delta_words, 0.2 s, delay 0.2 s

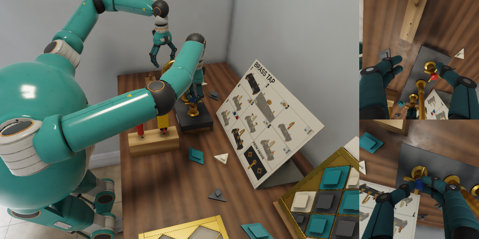R 47 551 772, 0 100 0, -53 0 85, 11, tips 0 -16 145, 12 13 146, -12 13 146. L -85 502 1019, 0 100 0, 85 0 53, 69, tips 0 43 146, 12 -42 147, -12 -42 147. Base. Camera 692, -1 65 76, 100 2 0

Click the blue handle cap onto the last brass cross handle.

R up 3 tipaway 0 close 11t500504499i500498500m500498500 L right 0 open 1t500500500 B500500500
